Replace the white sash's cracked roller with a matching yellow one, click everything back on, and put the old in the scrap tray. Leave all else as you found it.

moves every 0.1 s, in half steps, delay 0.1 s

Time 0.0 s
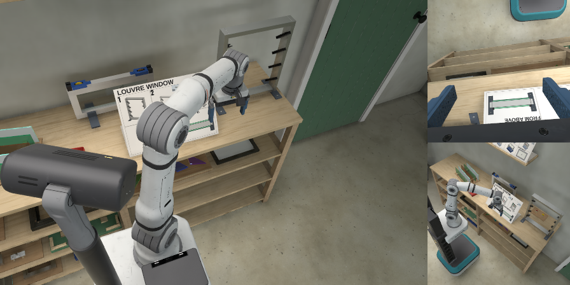C551 R534717454501600499408500461110e490644373

hold
R500494500
R500482500e500482500
R500466500e500464500
R500454500e500454500
R500446500e500456498
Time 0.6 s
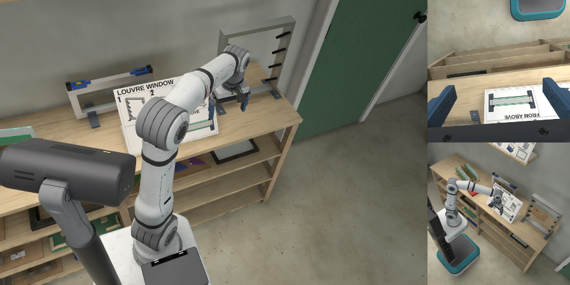C551 R534712454501600499408500461110e490640373

R500448500e500458498
R500456500e500458500
R500460500e500458500
R500462500e500458500
R500468500e500458502
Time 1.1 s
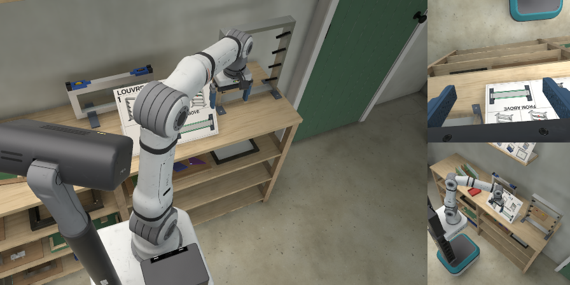C551 R534699454501600499408500461110e490629373

R500482500e502470502
R500496500
hold
hold
hold
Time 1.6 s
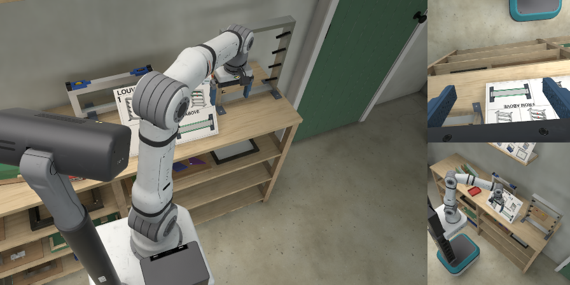C551 R534696454500600499408500461110e490623373

hold
B500500497
B500500491
B500500481
B500500469
R502500498 B500500457
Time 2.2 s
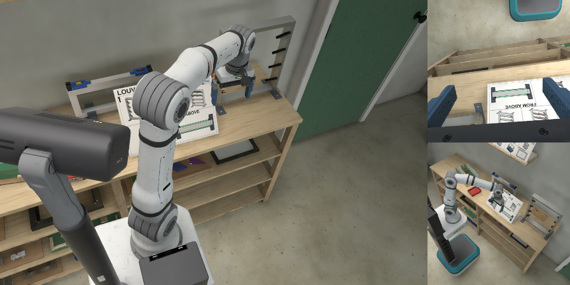C551 R536696453501600499407500463110e491623373

B500500446
B500500436
R502500500 B501499425
B500499415
B500499405
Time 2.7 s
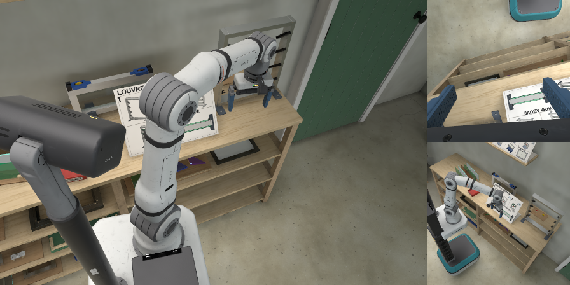C551 R551696445500600499403500476110e494623373

B500498397
R502500500 B501498391
R504502502500502500500 B501498385
R500500498 B500499382
B500497382
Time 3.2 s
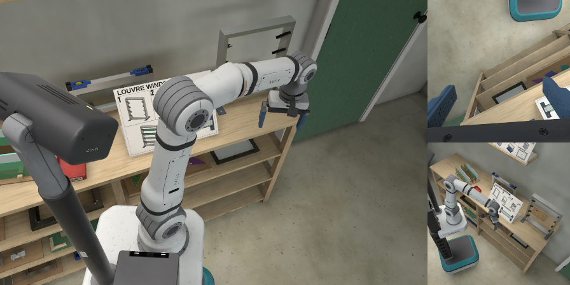C551 R575696424500600499400500504110e501623370

B501494380
B499496377
B497498377
B499494382
B501489389
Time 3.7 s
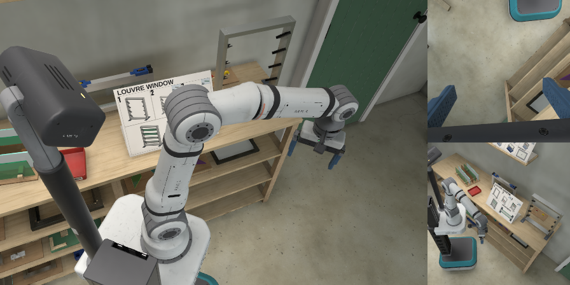C551 R593695392500600499406501535110e507623365

B499494396
B497496399
B502490409
B502488421
R520510503 B500494435
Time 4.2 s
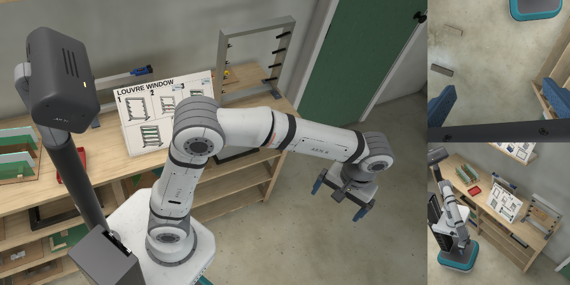C551 R606696357500600499422500563110e513623357

B499494437
R488492501 B499491447
R516508501500498502500 B498491451
B497493457
B498491465
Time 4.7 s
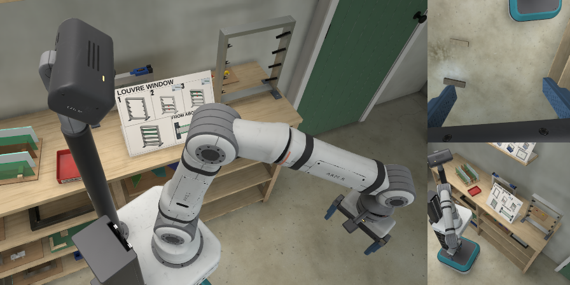C551 R607697339499600499432499574110e516623353

B498490475
B498491486
R498500504 B504491491
B514491496
B525491504
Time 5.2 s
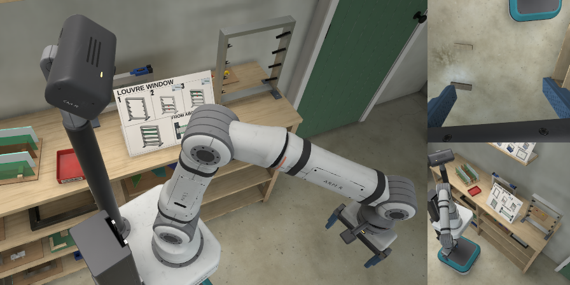C551 R606695332500600499438500578110e517623352

B534494515
B538495518
B539496518
B536496518
B530496518
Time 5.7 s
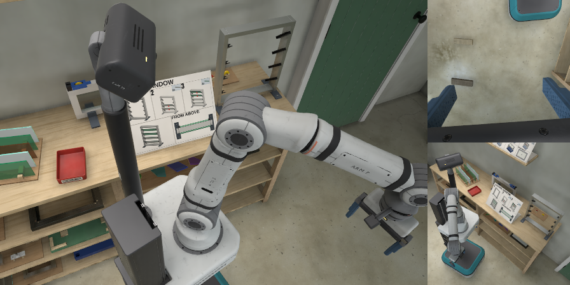C551 R623696342499600499439500579110e532623362

B520497518
B509497519
B503497520
B502498521
B503498527
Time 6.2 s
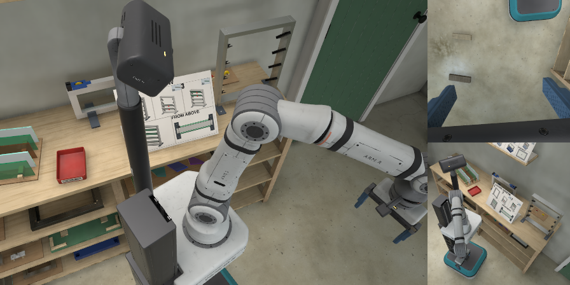C551 R629696349499600499437500578110e540623368

B505498536
R500500500 B507498547
B509498559
B510499570
R500500502 B512499581
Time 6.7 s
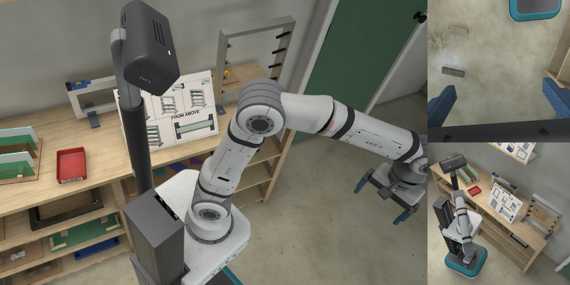C551 R633696363499600499430500572110e542623373

B513500592
R500500502 B515501601
B515501611
B517502619
R500500500500498500500 B519504622
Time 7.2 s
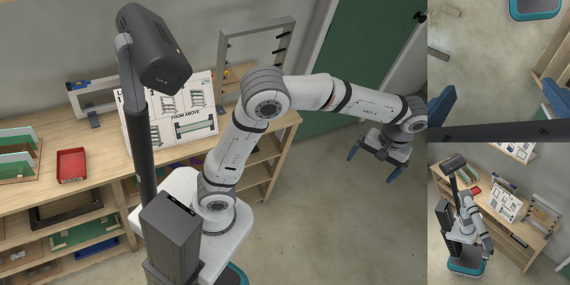C551 R635696395499600499416500555110e544623384

B519504623
B518503626
B520506627
B522509621
B519504615
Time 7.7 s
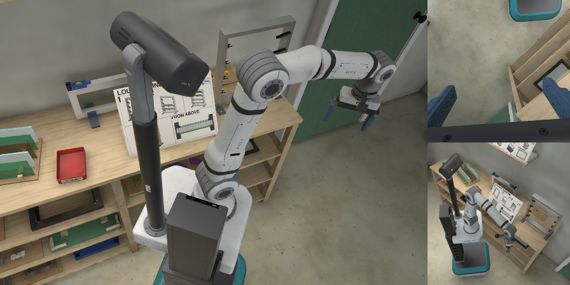C551 R625696441499600499403500524110e543623401

B517503613
B523511598
B520510586
B515503573
B514506572
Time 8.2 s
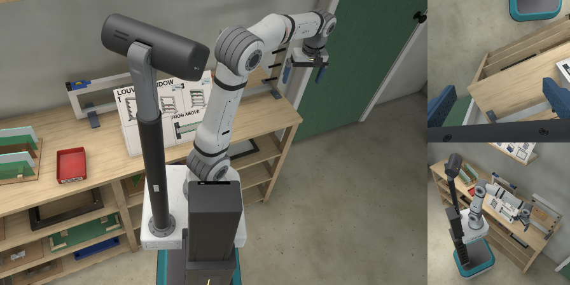C551 R596696486501600498401501488110e535623417

R506500494 B513513556
B511510553
R504500496500502500500 B509509555
B509513547
B507514539
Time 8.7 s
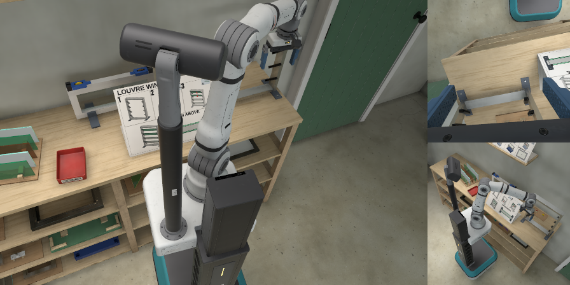C551 R578696505500600499405500468110e529623427

B504512536
B503513532
B501515521
B500515514
R502498498
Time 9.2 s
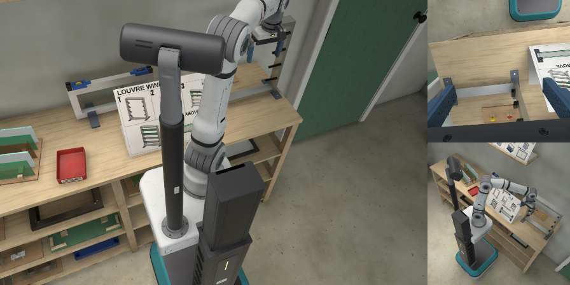C551 R566696513501600499409500460110e525623431

hold
hold
hold
hold
R498500500500502500497 B500500500
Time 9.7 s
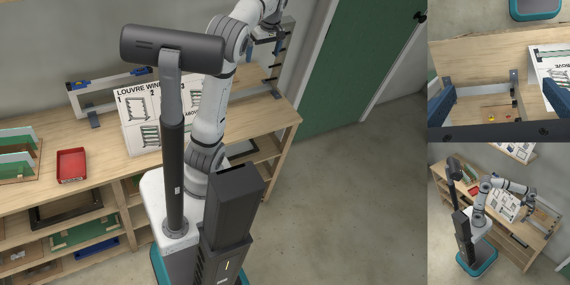C551 R566696513500600499409500459110e525623431

R478506503500508500500
R453514507500514500490
R429524510500524500500
R411530513500530500494
R399532514500534500500
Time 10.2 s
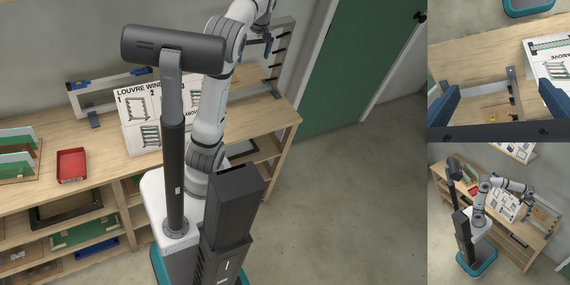C551 R555700515501600499404500472096e523622430

R395532516500534500494
R395534516502534502500
R397536516502536502493
R399536518500536502500
R401538522500534502494
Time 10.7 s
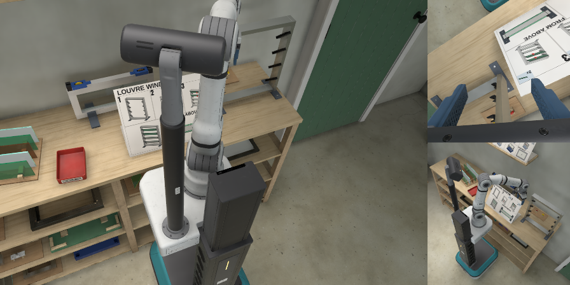C551 R527709519501600499400501504081e518622430

R400538526500534502500
R398538528500536500493
R396536530500536500500
R396534534500534502494
R402532536502534502500
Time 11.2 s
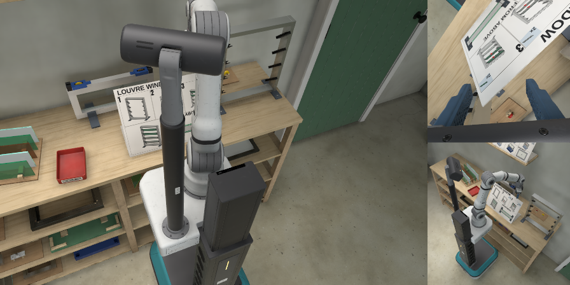C551 R500719526501600498407501536064e513624440

R406530538502536502494
R405530540500536502500
R403530542500534502496
R401530542502534502500
R403530540502536500500
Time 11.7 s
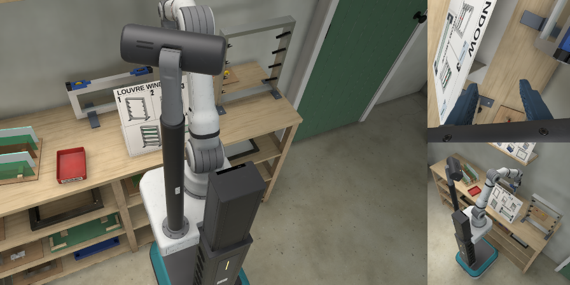C551 R474727536500600499423501563052e504630454

R405534540500536500500
R405540542500534502500
R410540539502532502500
R416536531502530502500
R435528522500524502500
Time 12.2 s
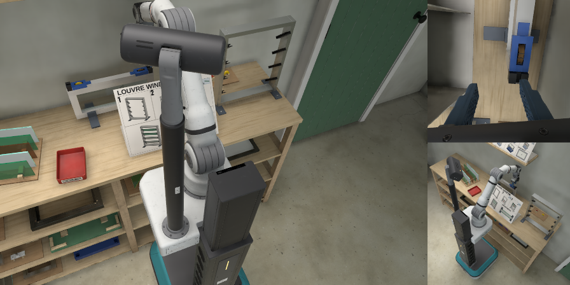C551 R450736547500600499446500584052e490641469

R455522517500518500500
R479510511
R494502504
hold
hold
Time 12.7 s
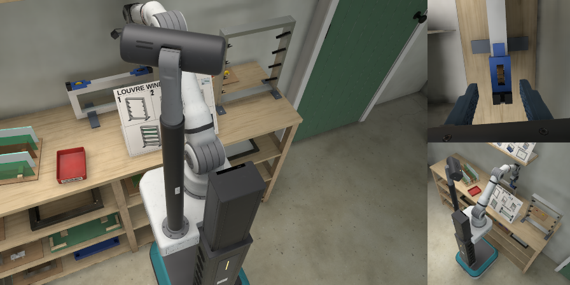C551 R441740550500600499456501590052e484647474

R508506504
R514512507
R517516509500502502500
R517516511
R519516511
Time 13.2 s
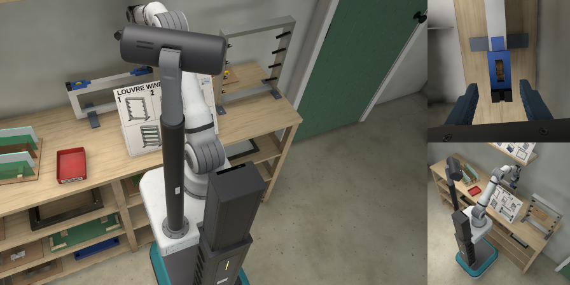C551 R444743551499600499456500590052e484648475

R521520511
R521526513
R521530513502502500500
R517530509
R512528505
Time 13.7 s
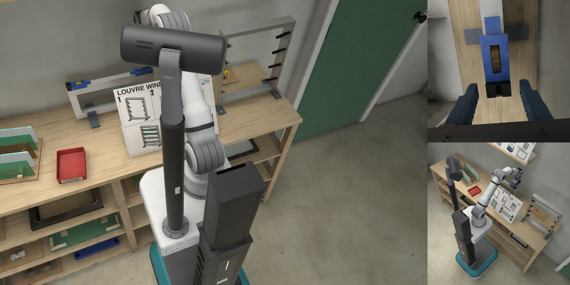C551 R450749555499600500457500590052e486650478

R508522502
R504514500
hold
hold
R500500500500500500460
